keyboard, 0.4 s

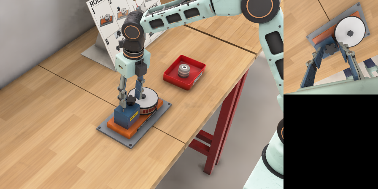R 22 902 969, 0 100 0, 76 0 65, 53. Base. Camera 1890, 4 67 74, 100 -7 0

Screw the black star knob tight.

> a1 f4 q13 x8
